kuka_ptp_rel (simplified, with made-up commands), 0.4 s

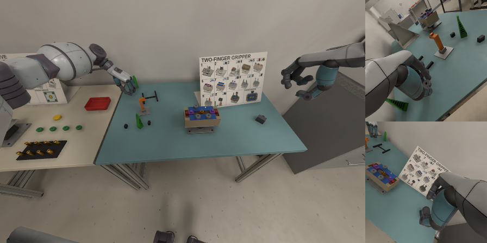R joints 123 77 -84 125 84 -67 25, 614 -297 300, 0 0 -100, 90 43 0, 13, tips 24 34 133, 26 82 135, 9 54 93. L joints 109 53 -98 53 134 -79 -97, 795 494 56, 0 -2 -100, -5 100 -2, 18, tips 22 -37 153, 34 -75 154, 8 -74 155. Torso joints 459. Base. Head 11 51. Camera 202 14 562, 62 12 -77, 18 -98 0

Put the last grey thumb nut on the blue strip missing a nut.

R: PTP_REL {A1 0.00, A2 -0.01, A3 0.00, A4 -0.07, A5 0.03, A6 0.01, A7 -0.05}
R: GRIP(13.9)
L: PTP_REL {A1 3.84, A2 3.90, A3 -1.60, A4 13.61, A5 -2.12, A6 7.61, A7 12.50}
L: GRIP(2.5)
L: SET_thumb({thumb_x 0.3, thumb_y -1.4, thumb_z 0.1})
L: SET_index({index_x -0.2, index_y 0.9, index_z 0.5})
L: SET_middle({middle_x -0.7, middle_y 1.0, middle_z 0.1})
